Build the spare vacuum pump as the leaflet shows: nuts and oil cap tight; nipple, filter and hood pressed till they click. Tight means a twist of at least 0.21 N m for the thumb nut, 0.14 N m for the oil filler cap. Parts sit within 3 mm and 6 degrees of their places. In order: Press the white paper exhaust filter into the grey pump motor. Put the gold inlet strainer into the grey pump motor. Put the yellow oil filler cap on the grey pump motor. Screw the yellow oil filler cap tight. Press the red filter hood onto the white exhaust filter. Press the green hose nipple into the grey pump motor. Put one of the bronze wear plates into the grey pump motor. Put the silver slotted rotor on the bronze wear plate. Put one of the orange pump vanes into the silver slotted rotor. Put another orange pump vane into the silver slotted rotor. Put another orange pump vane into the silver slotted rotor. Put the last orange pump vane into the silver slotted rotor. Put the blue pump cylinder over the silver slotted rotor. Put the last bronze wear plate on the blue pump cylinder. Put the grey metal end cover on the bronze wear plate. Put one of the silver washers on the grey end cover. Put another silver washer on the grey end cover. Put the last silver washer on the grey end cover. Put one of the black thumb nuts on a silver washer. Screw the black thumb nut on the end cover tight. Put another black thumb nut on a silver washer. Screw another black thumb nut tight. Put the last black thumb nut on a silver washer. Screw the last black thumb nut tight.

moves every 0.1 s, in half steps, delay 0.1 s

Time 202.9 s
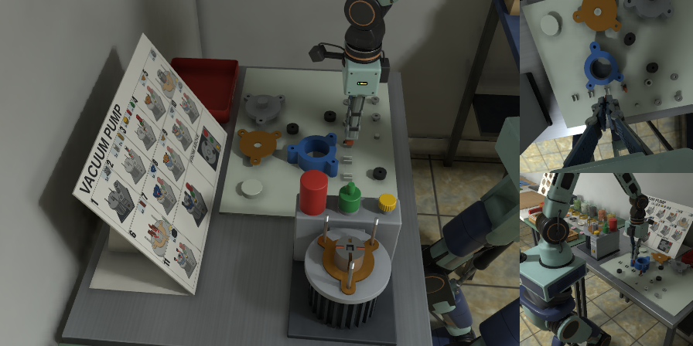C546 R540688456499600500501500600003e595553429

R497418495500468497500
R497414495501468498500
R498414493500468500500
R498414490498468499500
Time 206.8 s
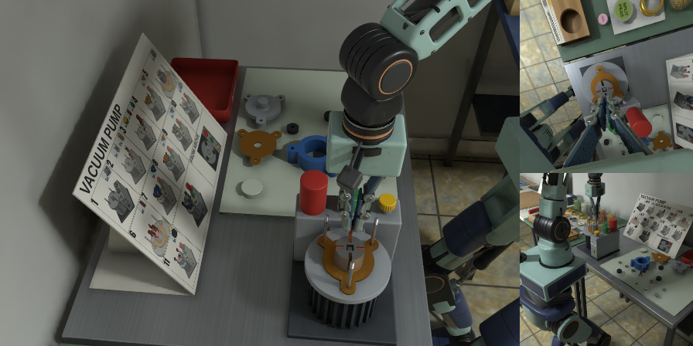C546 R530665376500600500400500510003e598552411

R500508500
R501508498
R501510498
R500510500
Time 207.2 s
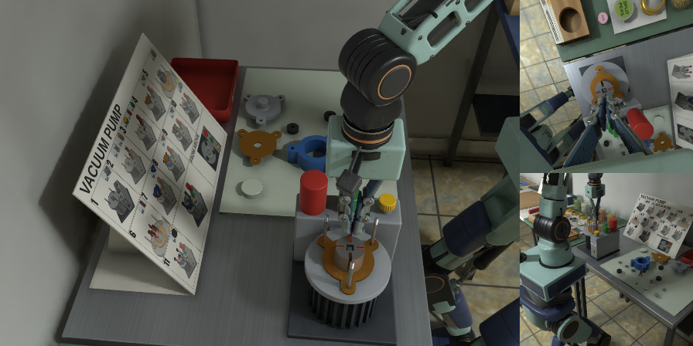C546 R530666376500600500400500510003e597552411

R500510500
R500510500
R500510500
R500508500
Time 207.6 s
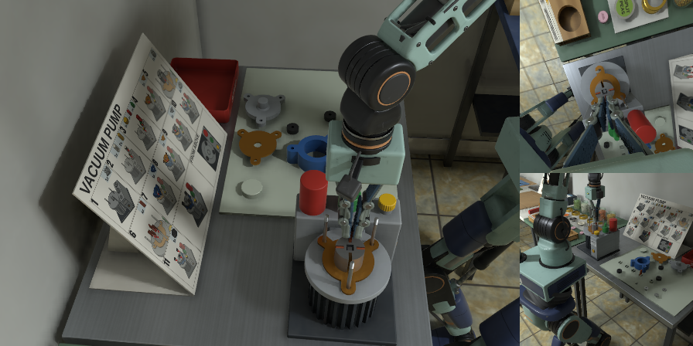C546 R530669376500600500400500510003e596552411

R500508500
R500510500
R500510500
R500510500
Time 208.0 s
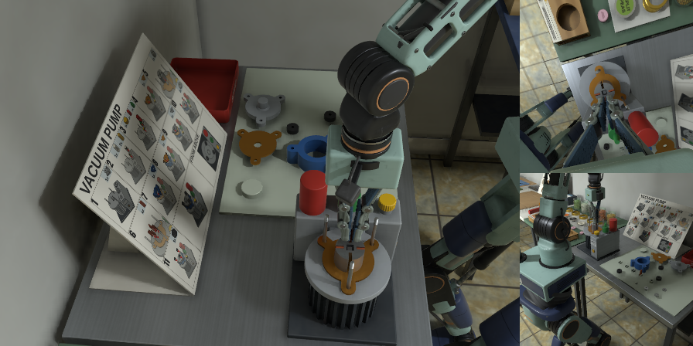C546 R530671376500600500400500510003e595553411

hold
R500502500
hold
hold
R500500500500500500514
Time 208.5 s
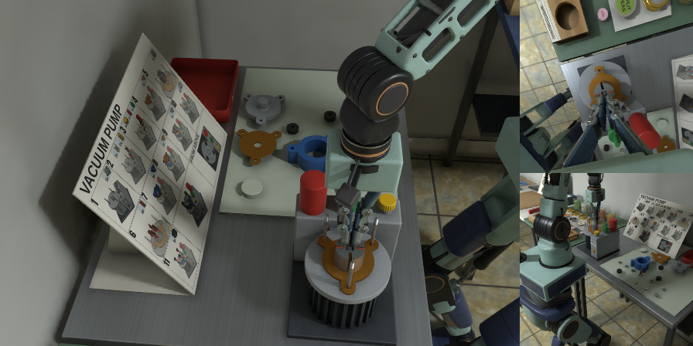C546 R530672376500600500400500510003e595553410

R500500500500500500510
hold
hold
hold
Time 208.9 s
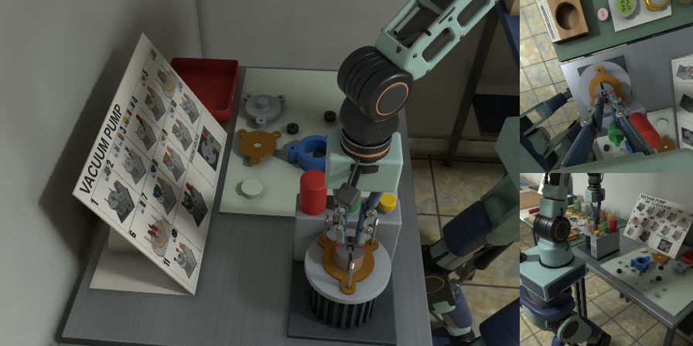C546 R530672376500600500400500510016e595553410

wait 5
R500494500
R499486502
R499474502
R500462500
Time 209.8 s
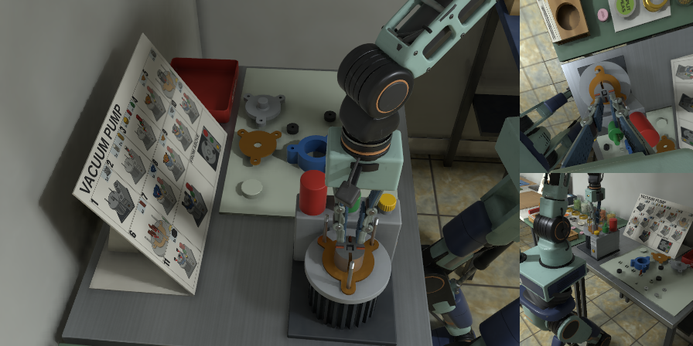C546 R530670377500600500400500510016e596552411

R502448504
R504442511
R505452531500510500500
R506466548501522498500
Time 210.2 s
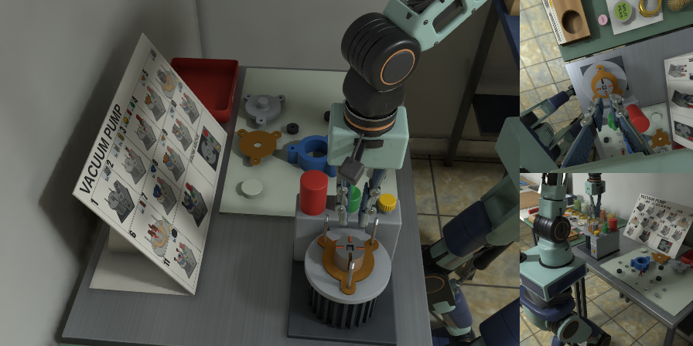C546 R530659378500600500401500511016e603550413

R507482562501530498500
R509494572500532500500
R509500575500534500500
R509500575500534500500
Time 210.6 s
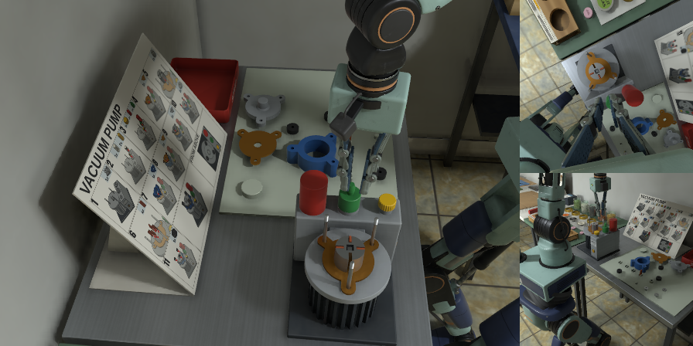C546 R532655390500600500404500530016e608549415

R509502575501534498500
R509502577501532498500
R509502577501532498500
R511502576500534500500
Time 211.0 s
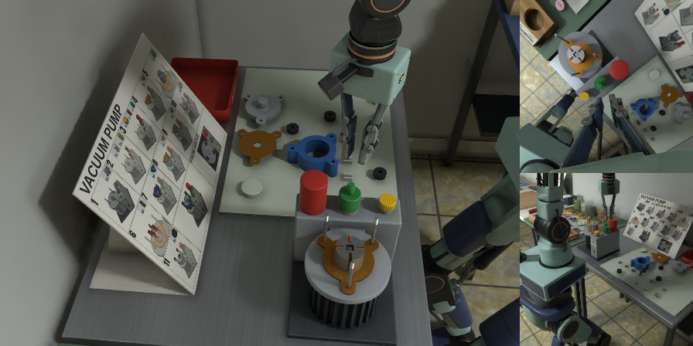C546 R534656409500600500417500555016e613548417

R511502573500532500500
R509502575503532500500
R508508573503532500500
R509514572500534500500
